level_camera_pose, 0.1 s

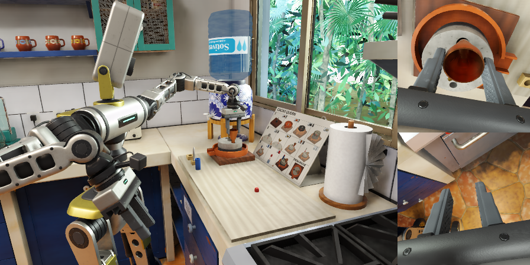R -123 335 483, 50 87 -3, -5 0 -100, 31. L 165 359 1315, 0 100 0, -95 0 -30, 47. Base. Camera 531, -1 27 96, 100 4 0
R469584371550587497495500400031 L541590579500600500405500470047 B500500500

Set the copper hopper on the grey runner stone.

L541591579500600500405500470042
